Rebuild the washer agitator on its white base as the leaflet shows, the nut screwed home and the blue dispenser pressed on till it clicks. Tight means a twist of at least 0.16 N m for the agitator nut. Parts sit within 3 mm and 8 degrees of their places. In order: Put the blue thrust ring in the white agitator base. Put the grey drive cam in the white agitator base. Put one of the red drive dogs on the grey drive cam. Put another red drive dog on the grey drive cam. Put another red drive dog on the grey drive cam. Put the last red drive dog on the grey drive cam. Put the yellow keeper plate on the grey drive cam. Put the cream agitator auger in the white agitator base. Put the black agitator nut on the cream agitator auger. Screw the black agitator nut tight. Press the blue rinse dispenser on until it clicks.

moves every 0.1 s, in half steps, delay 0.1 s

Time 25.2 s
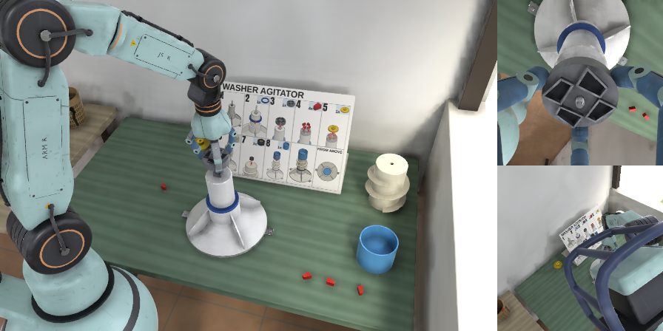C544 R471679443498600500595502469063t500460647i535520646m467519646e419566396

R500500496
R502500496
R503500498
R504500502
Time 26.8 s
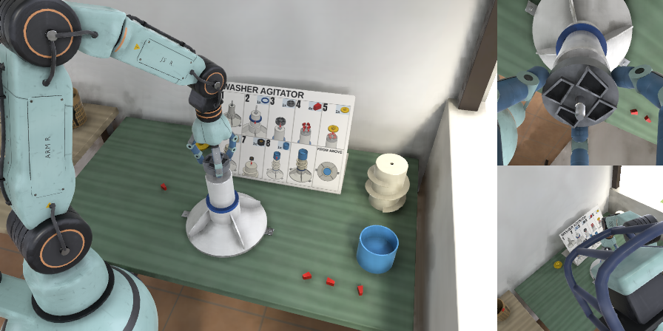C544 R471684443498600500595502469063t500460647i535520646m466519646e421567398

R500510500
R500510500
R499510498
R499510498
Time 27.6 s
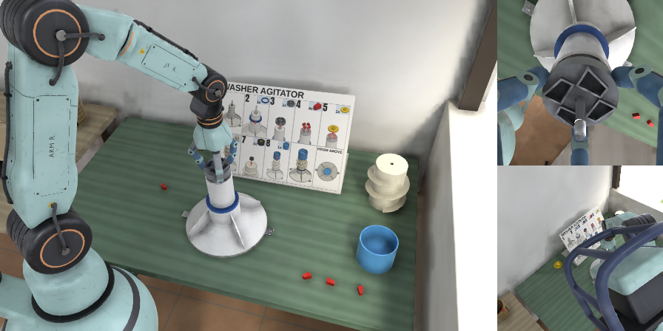C544 R471689443498600500595502469063t500460647i535520646m466519646e423568400

R500510500i489491497m509495497
R500508500
R500506500
hold
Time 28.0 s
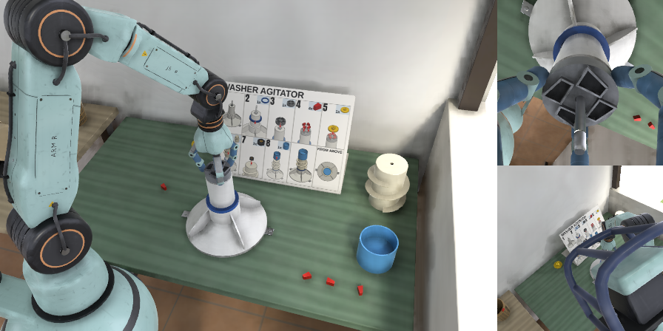C544 R471691443498600500595502469063t500460647i535520646m467519646e424569401

Rt501511497i487491496m510494497
Ri486491496m511494497
Rt500509498i490493498m508495498
Rt500503500i497498500m503498500
Rt500499500i501500500m499501500
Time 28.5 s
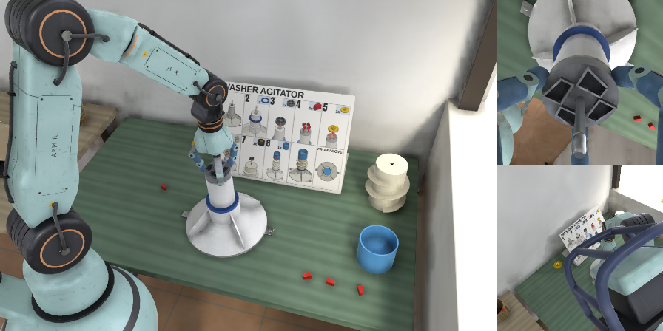C544 R471691443498600500595502469063t500460646i535520646m467519646e424569401

Rt500497500i503501500m497502500
Rt500495500i504502500m496502500
Rt500490500i508505500m491505500
Rt500493500i506504500
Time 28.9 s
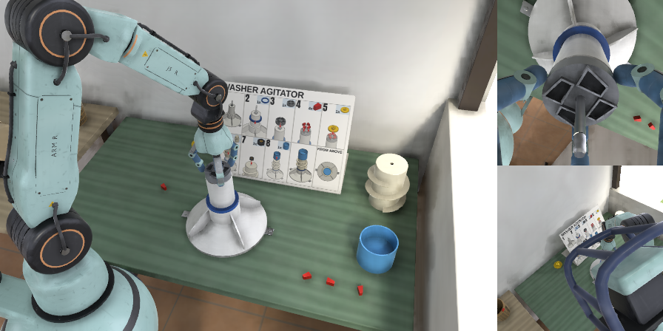C544 R471691443498600500595502469071t500456647i539521647m463521646e424569401

hold
Ri501501500m498501500
hold
R500498500
R500494500
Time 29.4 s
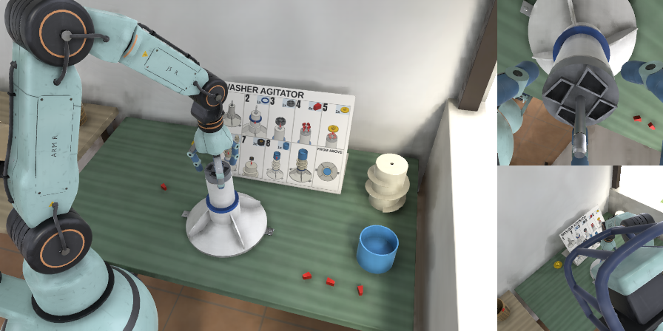C544 R471691443498600500595502469084t500450647i543525647m457525646e424569401

R500488500
R500468500
R500446500
R500434500499500498500
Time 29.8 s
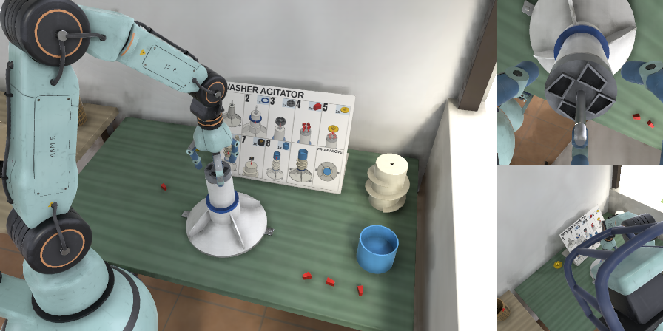C544 R471685443498600500595502469084t500450647i543525647m457525646e421567398

R498436501
R498450501499500498500
R500468500
R502486499
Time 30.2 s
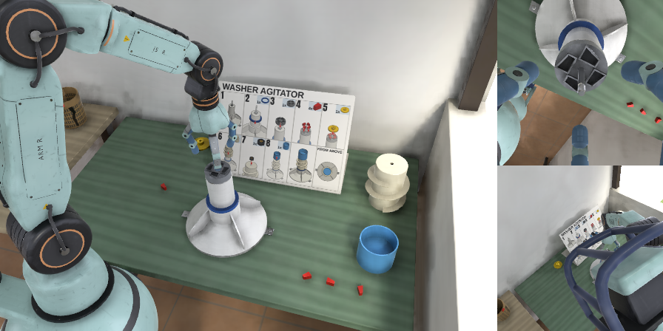C544 R471673443500600500595500469084t500450647i543525647m457525646e416565393

hold
R500500500
hold
R502498499t500506500i495497500m505497500
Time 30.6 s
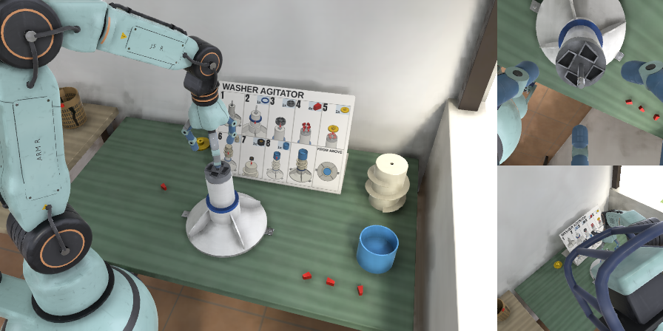C544 R471672443500600500595500469084t500450647i543525647m457525646e416565393

R514494485500506500500t500512500i490494500m511494500
R530490464500510500500t500512500i490494500
R548500447500514500500t500512500i489494500m510494500
R562516436500518500500t500512500i489494500m510494500
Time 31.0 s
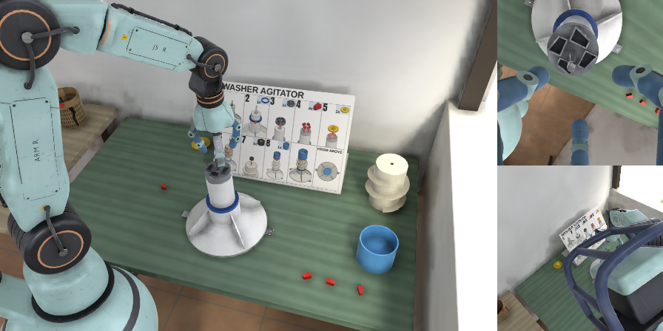C544 R478671436500600500593500463060t500462647i534519647m467519646e417565392

R568534437500518500500t500512500i489494500m510494500
R566550443499518498500t500506500i495497500m509495500
R564562451497516499500t500505500i495497500m504498500
R563568457497516499500t500502499i497499499
